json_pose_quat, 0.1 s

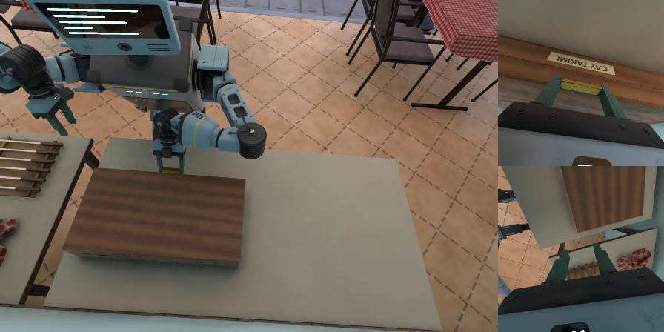R 393 -174 343, 17 7 -98, 98 0 17, 46. L 395 107 110, 47 0 -88, 0 100 0, 70. Base. Camera 883 381 1022, -50 3 -86, -5 100 6
{"right": {"position": [0.393, -0.174, 0.343], "rotation": [0.036, 0.703, 0.705, 0.087], "gripper": 0.046}, "left": {"position": [0.395, 0.107, 0.110], "rotation": [0.244, 0.000, 0.970, 0.000], "gripper": 0.070}, "base": [0.000, 0.000, 0.000]}

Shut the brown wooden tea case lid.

{"left": {"position": [0.394, 0.107, 0.111], "rotation": [0.240, 0.000, 0.971, 0.000], "gripper": 0.084}}
